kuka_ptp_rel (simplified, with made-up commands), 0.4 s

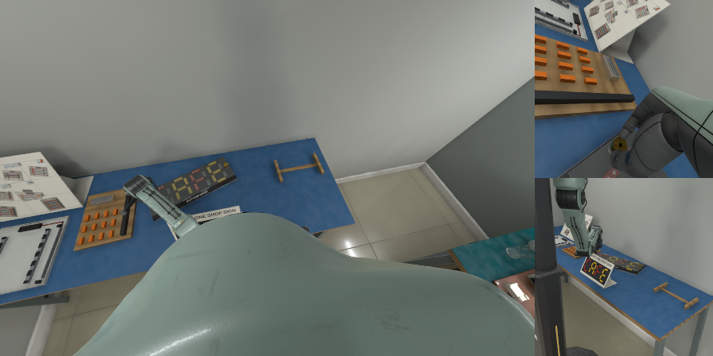R joints -39 27 73 4 -63 -5, 590 455 61, 0 1 -100, 72 70 1, 10, tips 20 36 148, 21 76 150, 8 54 76, -13 52 68. Torso joints 698. Base. Camera 95 -18 863, 50 -14 -86, -26 -96 0

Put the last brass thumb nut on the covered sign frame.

PTP_REL {A1 -0.01, A2 0.05, A3 -0.41, A4 0.01, A5 0.36, A6 -0.02}
GRIP(0.0)
